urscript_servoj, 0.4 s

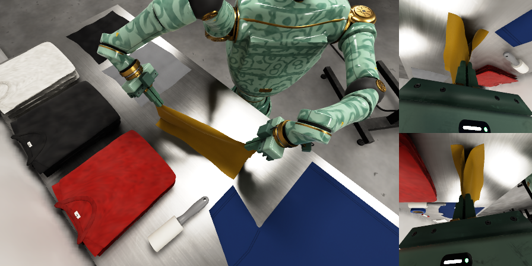R joints 148 7 111 112 28 106 -18, 364 -453 154, 29 49 -83, -89 45 -4, 2. L joints 98 -8 -67 57 128 -104 -19, 524 -154 151, -15 -48 -87, 91 -42 8, 2. Torso joints 256. Camera 773 -309 727, -45 0 -89, -1 100 0
servoj([2.5886, 0.1155, 1.9310, 1.9494, 0.4832, 1.8498, -0.3054]) # right
rq_move(250) # right
servoj([1.7165, -0.1339, -1.1627, 0.9885, 2.2315, -1.8228, -0.3327]) # left
rq_move(250) # left
set_torso([0.256])

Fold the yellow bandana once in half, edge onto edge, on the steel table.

servoj([2.5861, 0.1328, 1.9911, 1.6428, 0.3789, 1.9992, -0.1914]) # right
rq_move(245) # right
servoj([1.8109, -0.1541, -1.1359, 0.8856, 2.2410, -1.8333, -0.2888]) # left
rq_move(245) # left
